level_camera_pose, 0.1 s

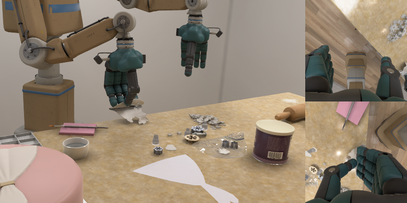R -71 374 1214, 6 99 -8, -53 10 84, 0, tips 0 -9 177, 43 13 182, 14 13 182, -14 13 182, -43 13 182. L 179 301 1502, 0 100 0, -21 0 -98, 156, tips 0 97 180, 43 -93 183, 14 -93 183, -14 -93 183, -43 -93 183. Camera 456, 2 30 95, 100 -6 0
R482593554506599492447510584000t500500500i500500500m500500500r500500500l500500500 L545575626500600500479500402156t500500500i500500500m500500500r500500500l500500500

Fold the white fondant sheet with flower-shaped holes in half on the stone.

R482593554506600494448509585000t500503499i500499500m500498499r500498499l500498499
